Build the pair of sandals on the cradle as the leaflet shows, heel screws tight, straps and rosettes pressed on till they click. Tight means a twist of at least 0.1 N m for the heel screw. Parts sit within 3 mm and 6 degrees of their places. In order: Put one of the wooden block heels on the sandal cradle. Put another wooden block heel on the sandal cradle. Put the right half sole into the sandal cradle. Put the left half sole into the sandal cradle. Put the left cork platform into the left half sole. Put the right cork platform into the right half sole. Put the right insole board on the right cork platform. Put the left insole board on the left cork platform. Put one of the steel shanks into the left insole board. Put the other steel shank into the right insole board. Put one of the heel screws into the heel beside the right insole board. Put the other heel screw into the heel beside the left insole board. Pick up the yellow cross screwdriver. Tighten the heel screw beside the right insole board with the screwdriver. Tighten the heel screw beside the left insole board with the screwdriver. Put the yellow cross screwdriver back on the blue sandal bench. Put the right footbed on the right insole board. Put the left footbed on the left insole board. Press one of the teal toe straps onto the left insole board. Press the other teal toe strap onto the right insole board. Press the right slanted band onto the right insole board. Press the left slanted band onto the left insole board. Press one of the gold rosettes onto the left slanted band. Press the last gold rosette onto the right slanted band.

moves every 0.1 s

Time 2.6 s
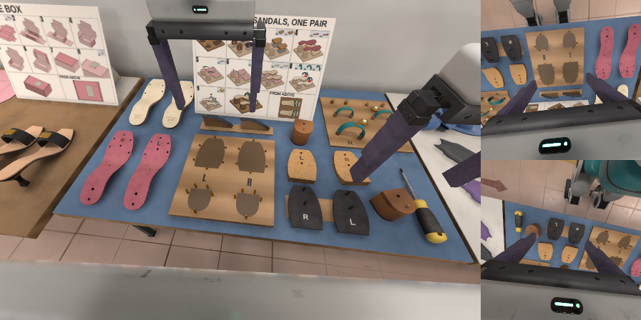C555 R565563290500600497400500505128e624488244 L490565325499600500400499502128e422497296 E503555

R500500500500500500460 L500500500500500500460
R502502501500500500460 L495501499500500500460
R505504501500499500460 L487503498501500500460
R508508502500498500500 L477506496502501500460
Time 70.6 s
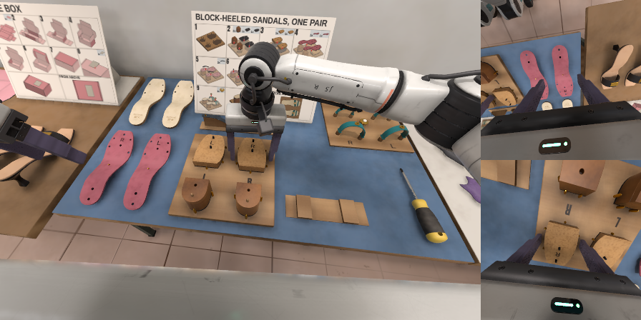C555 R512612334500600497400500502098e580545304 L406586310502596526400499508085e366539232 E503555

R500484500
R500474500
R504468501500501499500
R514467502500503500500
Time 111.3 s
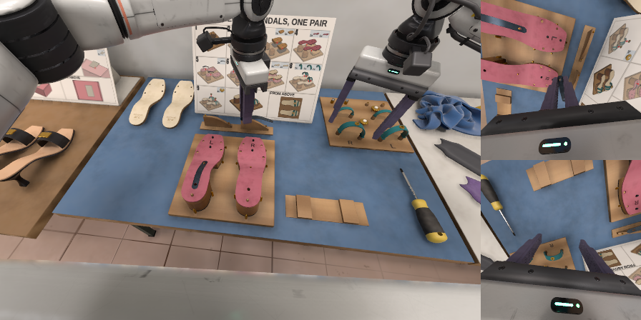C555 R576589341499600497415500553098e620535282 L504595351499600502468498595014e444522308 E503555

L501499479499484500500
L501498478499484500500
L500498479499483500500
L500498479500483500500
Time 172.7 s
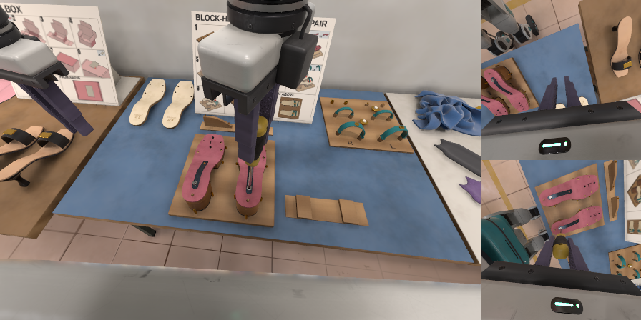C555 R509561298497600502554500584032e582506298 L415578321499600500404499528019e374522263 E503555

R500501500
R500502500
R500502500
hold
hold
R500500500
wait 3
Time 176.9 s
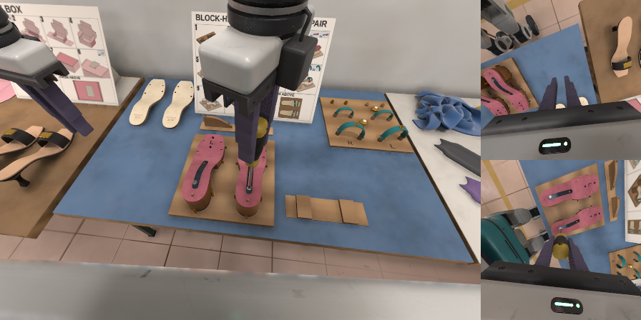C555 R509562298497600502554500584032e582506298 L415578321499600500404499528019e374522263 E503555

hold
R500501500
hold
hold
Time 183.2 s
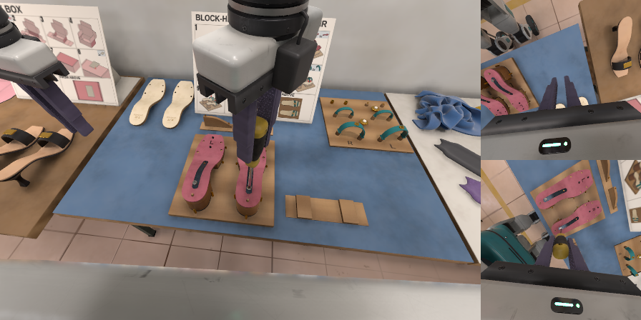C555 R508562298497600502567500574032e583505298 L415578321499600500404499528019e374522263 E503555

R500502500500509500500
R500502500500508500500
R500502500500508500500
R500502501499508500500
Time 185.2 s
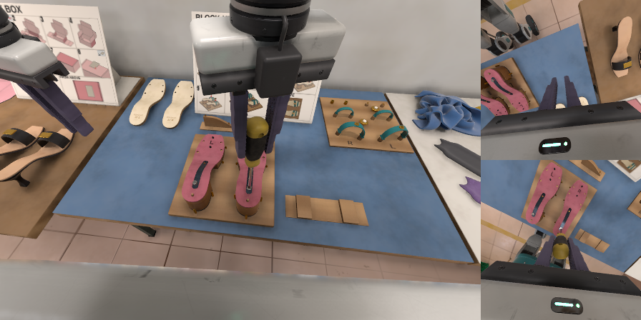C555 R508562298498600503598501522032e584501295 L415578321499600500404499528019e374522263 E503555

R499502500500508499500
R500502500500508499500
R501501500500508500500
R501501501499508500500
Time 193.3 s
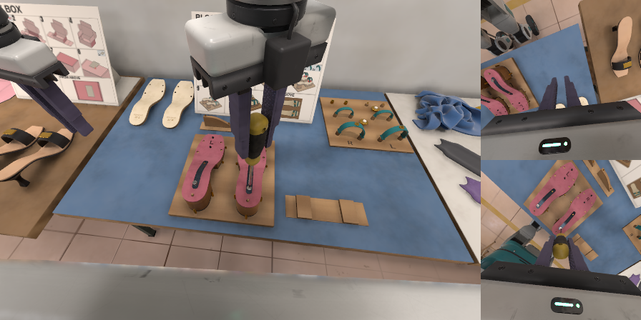C555 R508561298498600502581500558032e582505297 L415578321499600500404499528019e374522263 E503555

R500500500500457500500
R500500500500457500500e497508504
R500500500500467500500
R500499499500484500500
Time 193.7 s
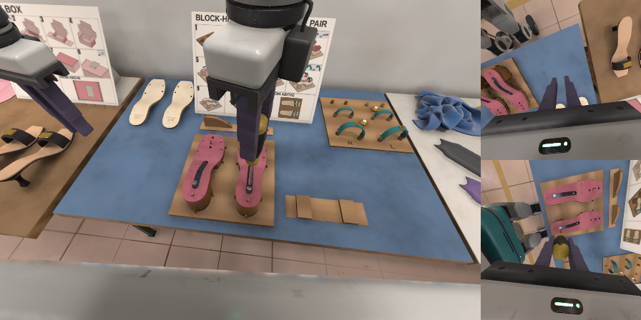C555 R509561299498600501540500592032e581509299 L415578321499600500404499528019e374522263 E503555

hold
R500500500
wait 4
R499500500
hold
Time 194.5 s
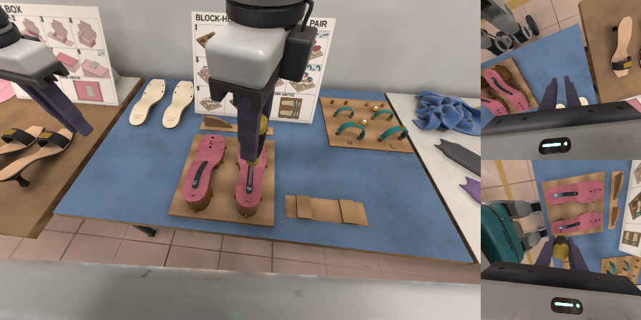C555 R509561299498600501539500592032e581509299 L415578321499600500404499528019e374522263 E503555

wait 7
R500500500
R500501500
R500502500
R500503500
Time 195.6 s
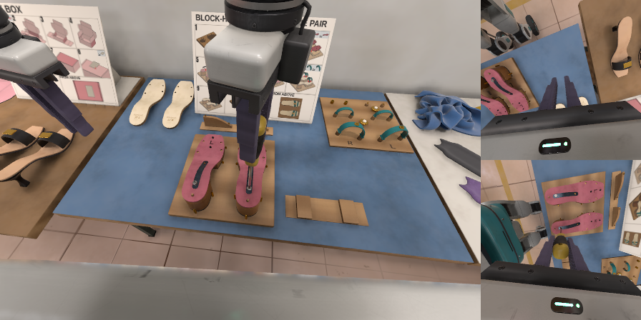C555 R509561299498600501539500592032e581509299 L415578321499600500404499528019e374522263 E503555

R500503500
R500502500
R500503500
hold
R500502500
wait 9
R500499500
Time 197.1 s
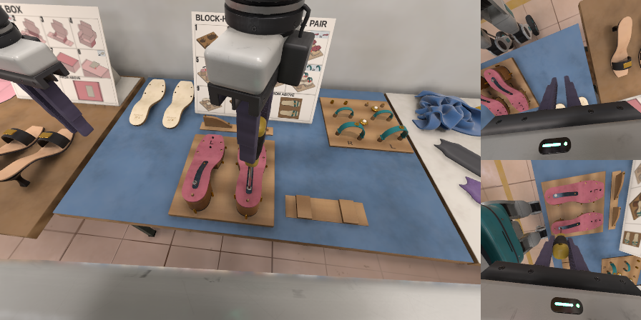C555 R509562299498600501539500592032e581509299 L415578321499600500404499528019e374522263 E503555

R500498500
R500497500e500494498
R500497500
R500497500
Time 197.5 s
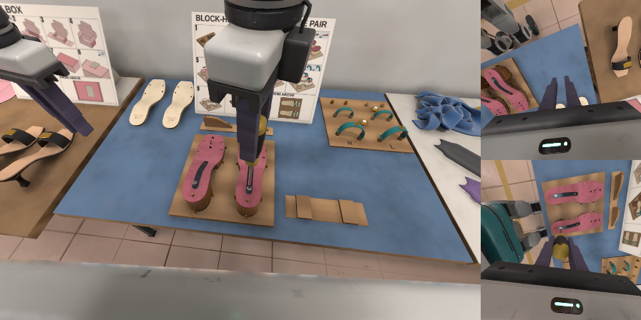C555 R509561299498600501539500592032e581508299 L415578321499600500404499528019e374522263 E503555

hold
hold
hold
R500500500500491500500e501495497
R500500500500475500500
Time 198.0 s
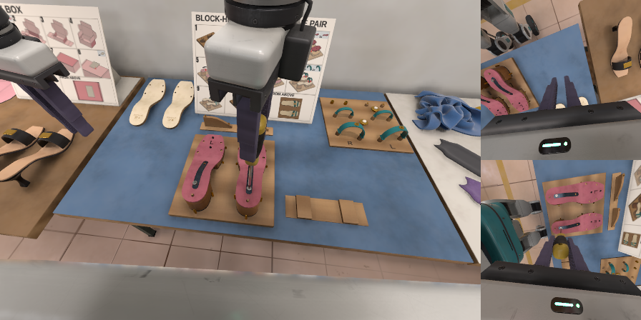C555 R509560299498600501534500594032e581507298 L415578321499600500404499528019e374522263 E503555

R500499501500465500500
R500500500500462500500e500498499
R500500500500470500500
R500500500500486500500e501496499
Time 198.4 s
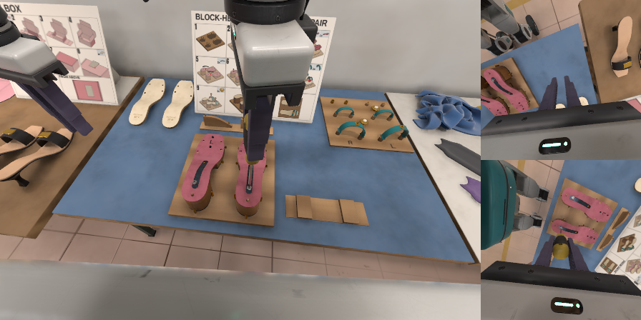C555 R510560299498600500484500599032e581507298 L415578321499600500404499528019e374521263 E503555

hold
R500500500500500500500
hold
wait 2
R500501500
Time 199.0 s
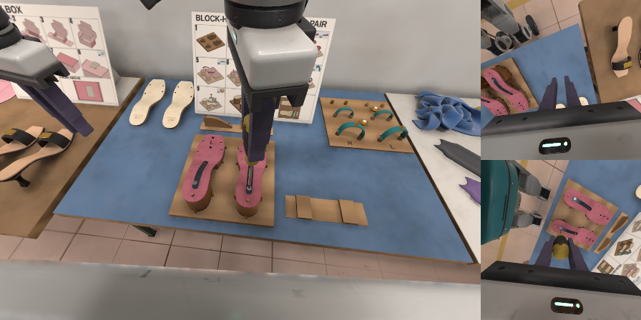C555 R509561299498600499481500598032e581507298 L415578321499600500404499528019e374522263 E503555

R500502500
R500502500
R500502500
R500502500
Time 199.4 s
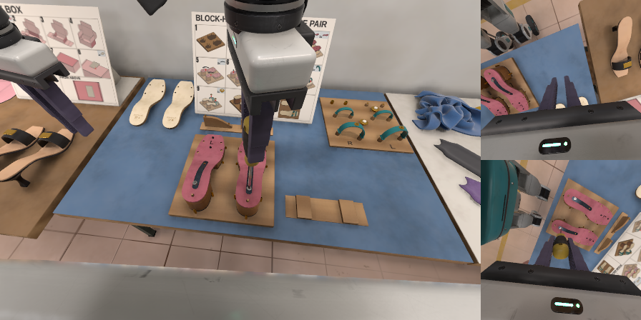C555 R509562299498600499481500598032e581507298 L415578321499600500404499528019e374522263 E503555

R500502500
R500503500
R500503500
hold
hold
hold
R500502500
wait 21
R500503500
hold
R500504500
hold
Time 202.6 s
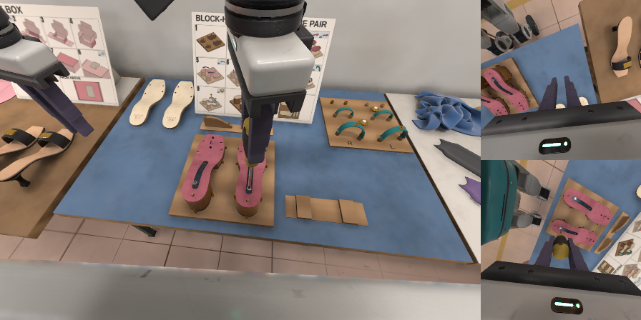C555 R509562300498600499481500598032e581507299 L415578321499600500404499528019e374522263 E503555

R500504500500504500500
R500504500500511500500
R500504500500516500500
R500504500500518500500
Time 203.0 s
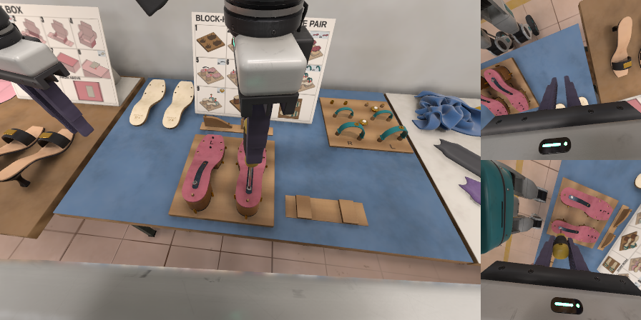C555 R509562299498600500495500600032e582506298 L415578321499600500404499528019e374522263 E503555

R500504500500518500500
R500504500500518500500
R500504500500518500500
R500504500500518500500
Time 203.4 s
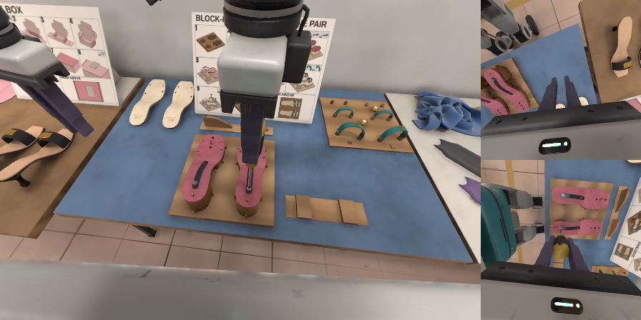C555 R509562299498600501522500598032e582504297 L415578321499600500404499528019e374522263 E503555

R500504500500518500500
R500504500500518500500
R500504500500518500500
R500504500500518500500
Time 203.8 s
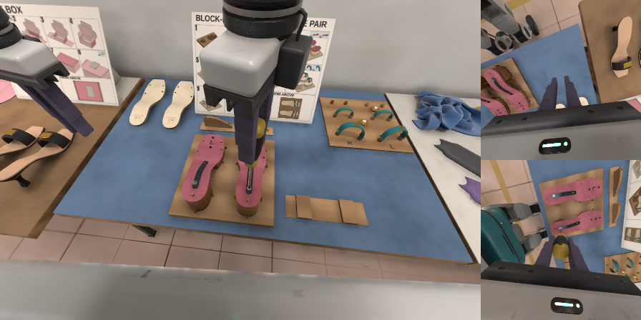C555 R508562298498600502547499588032e582502297 L415578321499600500404499528019e374522263 E503555

R502504501499518501500
R502504501499518501500
R500504500500518500500
R499504500500518499500
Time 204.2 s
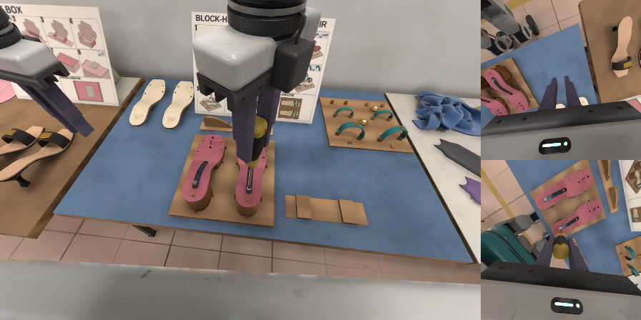C555 R508562298498600502569500572032e583501295 L415578321499600500404499528019e374522263 E503555

R499504500500518499500
R500504500500518500500
R500504500500518500500
R500504500500519500500
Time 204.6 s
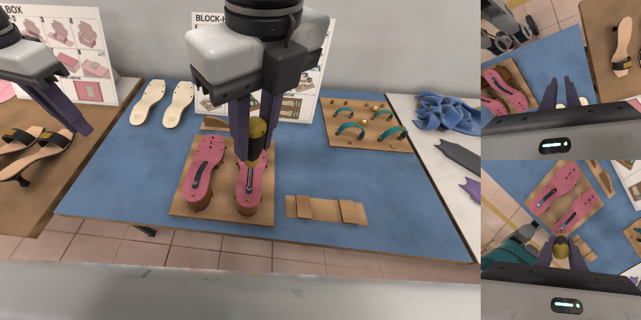C555 R508562298499600502586500551032e582499295 L415578321499600500404499528019e374522263 E503555

R500504500500519500500
R500504500500518500500
R500505500500518500500
R500504500500518500500
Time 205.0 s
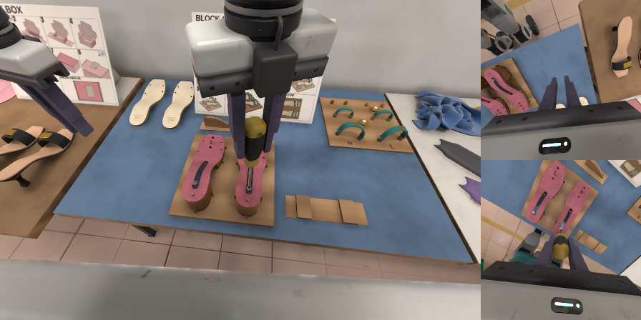C555 R507562299500600502597500526032e582497293 L415578321499600500404499528019e374522263 E503555

R500504500500518500500
R500504500500518500500
R500504500500518500500
R500504500500518500500
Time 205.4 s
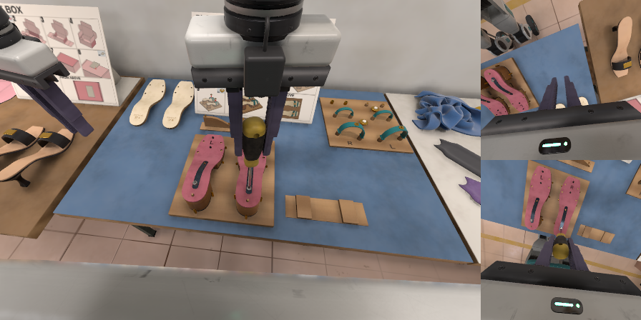C555 R507562299500600503600500499032e582495292 L415578321499600500404499528019e374522263 E503555

R500504500500518500500
R500505500500518500500
R500504500500518500500
R500504500500518500500
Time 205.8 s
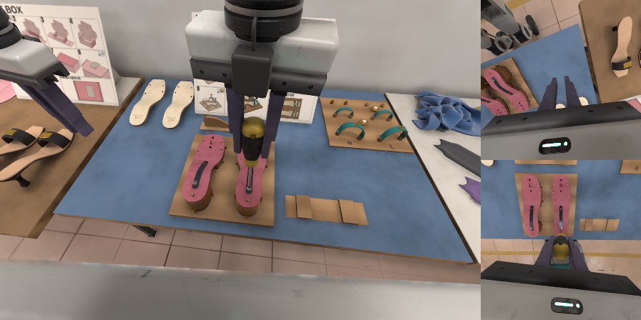C555 R506562299501600503596500473032e582492291 L415578321499600500404499528019e374522263 E503555

R500504500500518500500
R500504500500518500500
R500504500500518500500
R500504500500518500500
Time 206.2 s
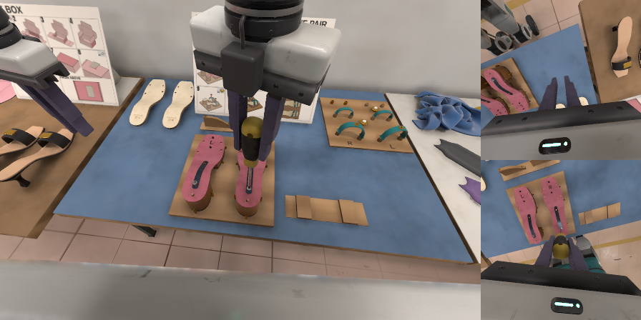C555 R506562300502600502585500448032e582490289 L415578321499600500404499528019e374522263 E503555

R500505500500518500500
R500504500500518500500
R500504500500518500500
R500504500500518500500
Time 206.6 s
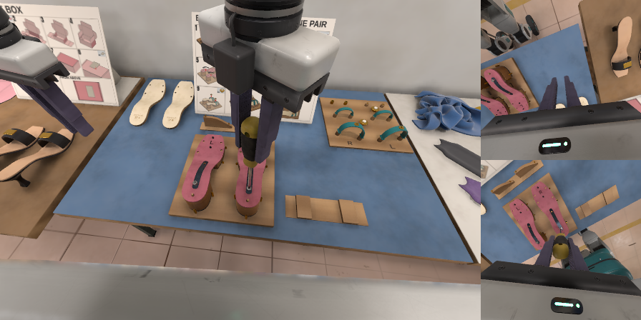C555 R506562300502600502568500427032e581488287 L415578321499600500404499528019e374522263 E503555

R500504500500519500500
R500504500500519500500
R500504500500518500500
R500504500500518500500
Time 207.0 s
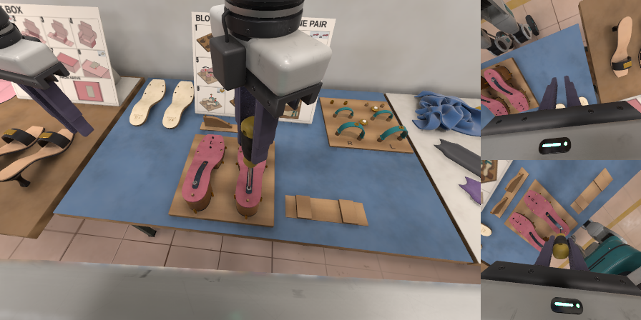C555 R506562301503600502546500411032e581485285 L415578321499600500404499528019e374522263 E503555

R500505500500518500500
R500504500500518500500
R500504500500518500500
R500504500500518500500
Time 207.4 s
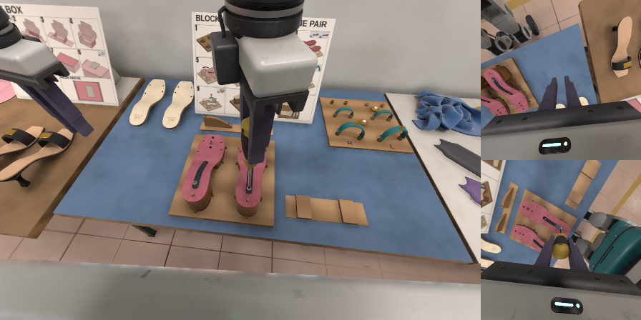C555 R506562301503600501520500402032e580483283 L415578321499600500404499528019e374522263 E503555

R500504500500516500500
R500505500500512500500
R500504499500510500500
R502504501499510501500
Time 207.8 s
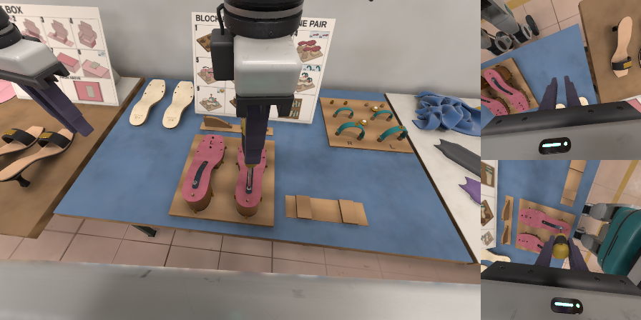C555 R506562301503600501501501400032e579481282 L415578321499600500404499528019e374522263 E503555

R502504501499509501500
R500504499500509500500
R499504500500509499500
R499504500500509499500
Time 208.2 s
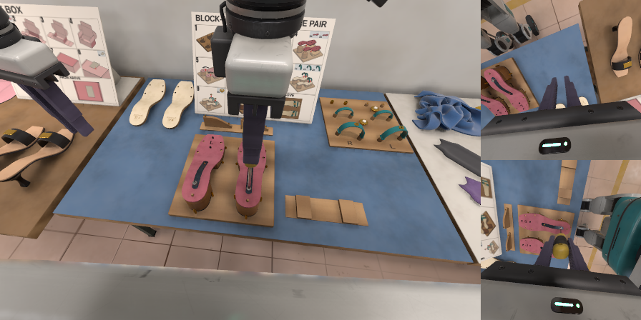C555 R506562302503600500487500401032e579479280 L415578321499600500404499528019e374522263 E503555

R500501500
R501499500500500500500
R502499500500497501500
R500499500500496500500
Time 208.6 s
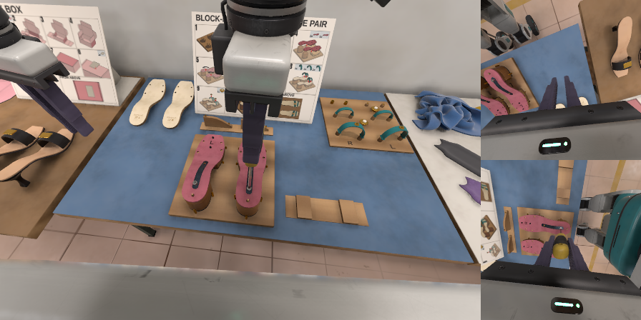C555 R507562301502600500485500401032e578476277 L415578321499600500404499528019e374522263 E503555

R499499500500497499500
R499498500
R500497500500499500500
R501497500
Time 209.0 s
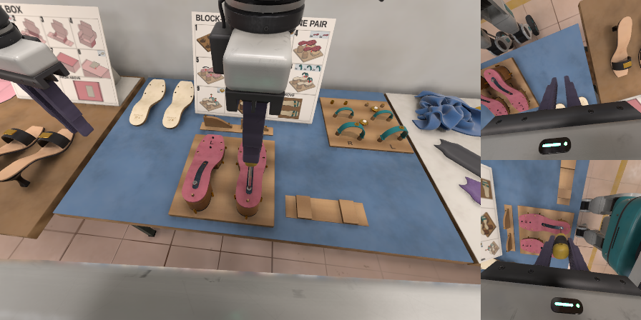C555 R506561301503600500488500401032e577476277 L415578321499600500404499528019e374522263 E503555

hold
hold
hold
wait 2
Re499497497
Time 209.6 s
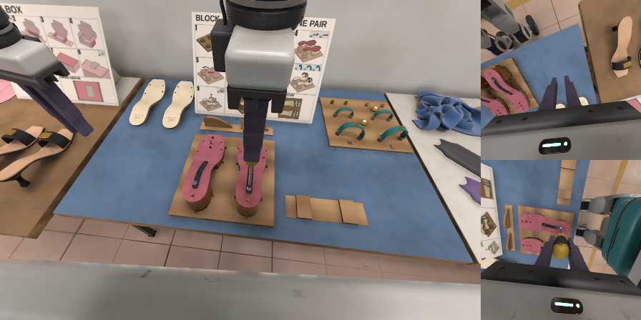C555 R507561301503600500488500401032e578476277 L415578321499600500404499528019e374522263 E503555

hold
R500500500500486500500e499498498
R501500500500468500500
R501499500500458500500
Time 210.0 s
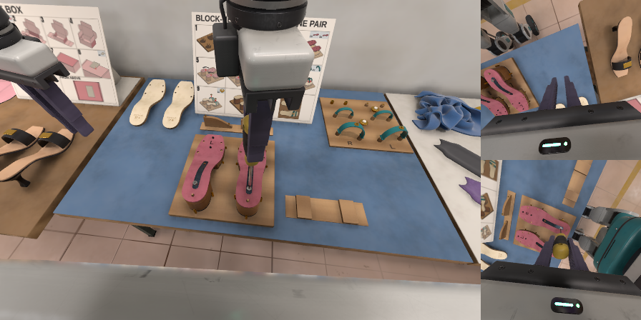C555 R506561301503600501519500402032e578476277 L415579321499600500404499528019e374522263 E503555

R500500500500456500500
R500500500500455500500
R500500500500455500500
R500500500500455500500
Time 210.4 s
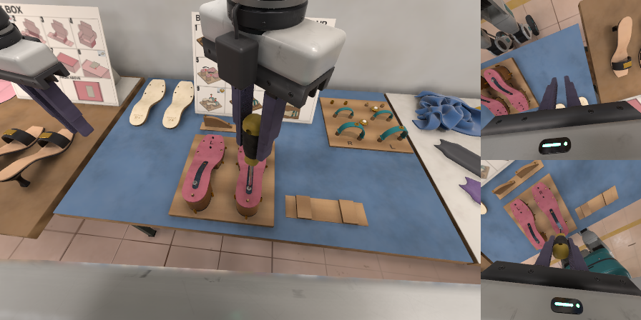C555 R506561300502600502577500436032e581483283 L415579321499600500404499528019e374522263 E503555

R500500500500455500500
R500500500500455500500
R500500500500456500500e502512509
R500500500500456500500
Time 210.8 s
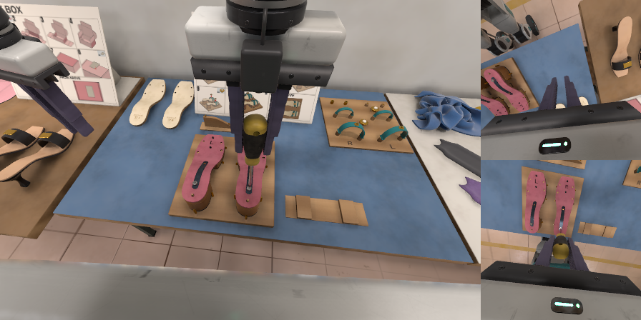C555 R507561299500600503600500498032e582489288 L415579321499600500404499528019e374522263 E503555

R500500499500455500500
R501500500500455500500
R500500500500455500500
R500500500500455500500
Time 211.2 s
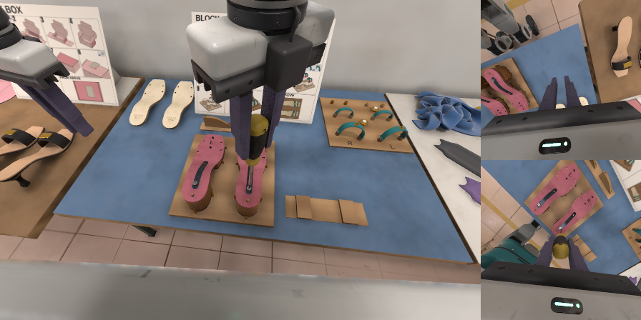C555 R508561298498600502578500562032e583496292 L415579321499600500404499528019e374522263 E503555

R500500500500455500500e498511507
R500500500500455500500
R500500500500455500500
R499500499500455499500
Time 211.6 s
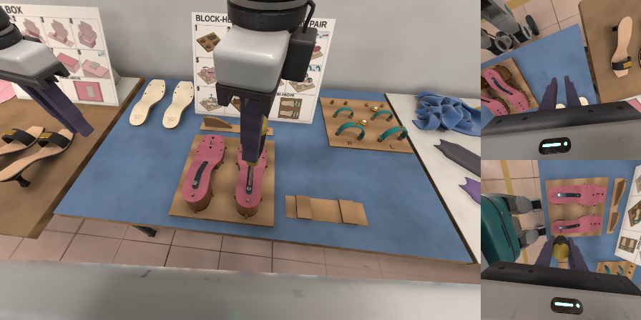C555 R509561299497600501522500598032e583501296 L415579321499600500404499528019e374522263 E503555

R498500500500455499500
R500500500500455500500
R501500501499455500500e500511504
R501500501499455500500
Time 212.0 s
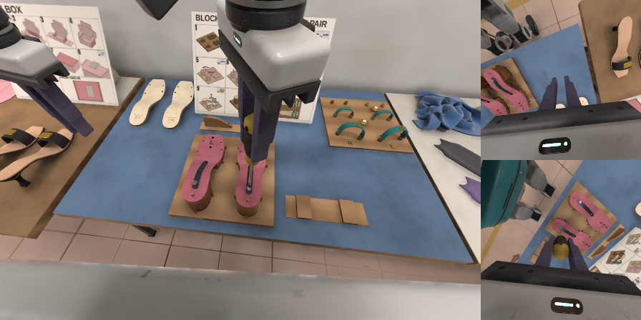C555 R510561300498600499455500589032e582506298 L415578321499600500404499528019e374521263 E503555

R500500500500455500500e499507503
R499500500500455500500e500498500
R500499500500455500500
R500499500500455500500e500501500
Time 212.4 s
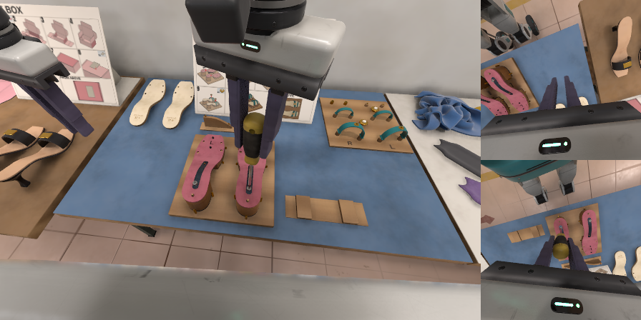C555 R510561301499600497409500541032e581508299 L415579321499600500404499528019e374522263 E503555

R500500500500456500500e501497499
R500500500500469500500
R500500499500487500500
R500500500500497500500
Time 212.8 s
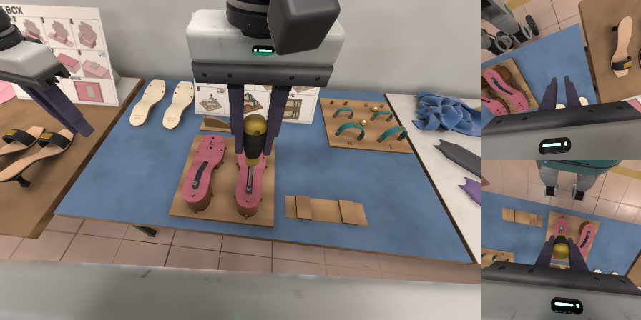C555 R509561302500600497400500505032e582509299 L415579321499600500404499528019e374522263 E503555

hold
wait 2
R500501500
R500502500
R500502500
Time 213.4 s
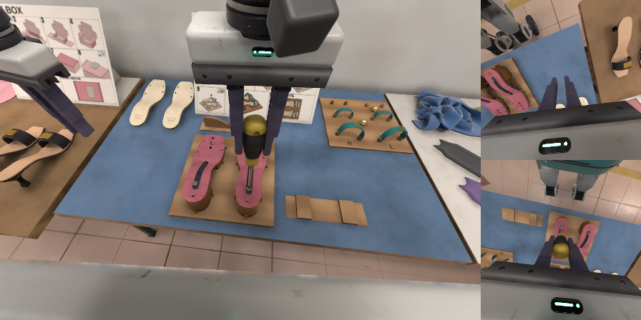C555 R509562302500600497400500505032e582509299 L415579321499600500404499528019e374522263 E503555

R500502500
R500502500
R500503500
R500503500
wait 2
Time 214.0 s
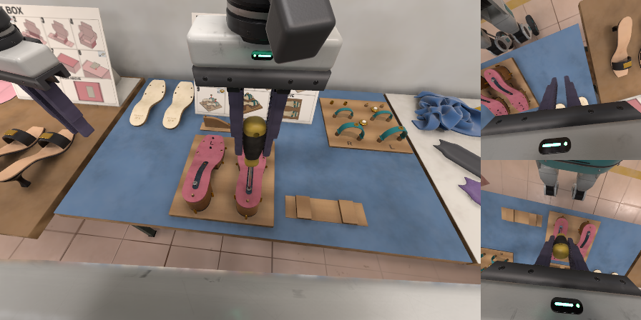C555 R509562302500600497400500505032e582509299 L415579321499600500404499528019e374522263 E503555

hold
R500502500
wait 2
R500503500
R500504500
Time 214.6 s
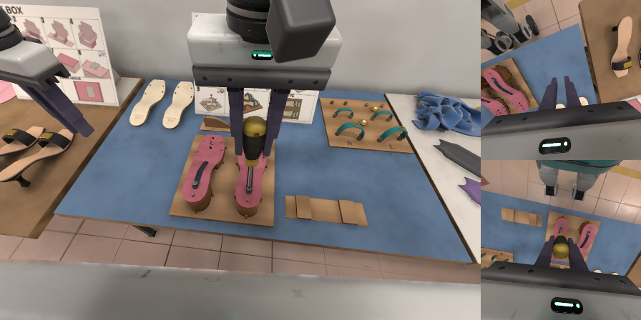C555 R509562302500600497400500505032e582509299 L415579321499600500404499528019e374522263 E503555

hold
R500504500500508500500
R500503500500520500500
R500504500500527500500
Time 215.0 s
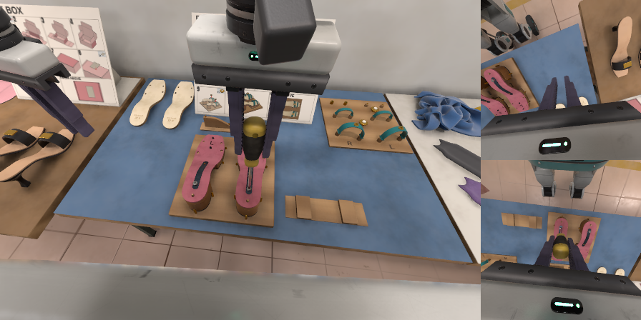C555 R509563302500600498402500519032e582509299 L415579321499600500404499528019e374522263 E503555

R500504500500529500500
R500504500500529500500
R500504500500529500500
R500504500500529500500
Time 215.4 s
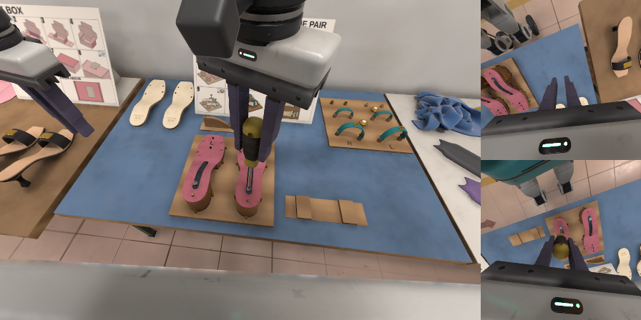C555 R510563301499600498419500559032e582506298 L415579321499600500404499528019e374522263 E503555

R500504500500529500500
R500504500500529500500
R500504500500529500500
R500504500500529500500
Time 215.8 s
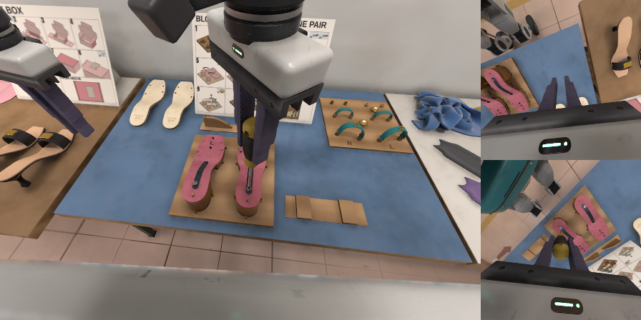C555 R510563300498600499451500587032e582503297 L415579321499600500404499528019e374522263 E503555

R500504500500529500500
R500504500500530500500
R500504500500530500500
R500504500500529500500
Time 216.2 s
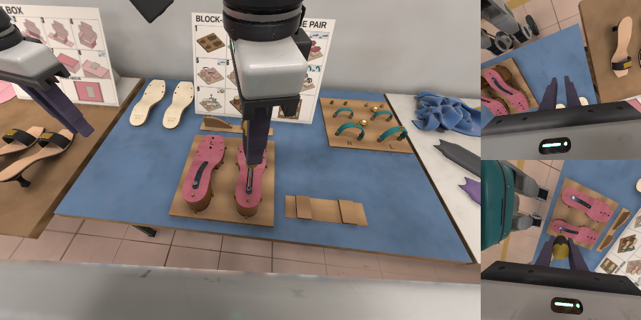C555 R509563299498600500493500600032e582500295 L415579321499600500404499528019e374522263 E503555

R500504501500529500500
R501504500500529501500
R501504500500529501500
R500504500500529500500
